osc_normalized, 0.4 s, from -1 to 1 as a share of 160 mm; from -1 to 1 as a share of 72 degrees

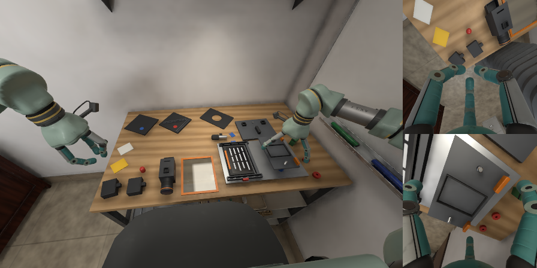R 472 -407 869, 0 0 -100, 1 -100 0, 142, tips 0 -94 139, 81 47 139, -81 47 139. L 403 284 998, 0 -18 -98, 0 -98 18, 20, tips 0 18 147, 16 -9 147, -15 -9 147. Base. Head -6 46. Camera 105 -8 1365, 69 -7 -72, -10 -100 0

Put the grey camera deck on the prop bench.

[0.000, -0.002, -0.066, 0.000, 0.000, 0.000, -1.00, 0.000, 0.000, 0.000, 0.000, 0.000, 0.000, 0.000, 0.000, 0.000, 0.000, 0.000, 0.000, 0.000, 0.000, 0.000, 0.72, 0.000, 0.000, 0.000, 0.000, 0.000, 0.000, 0.000, 0.000, 0.000, 0.000, 0.000, 0.000, 0.000, 0.000]
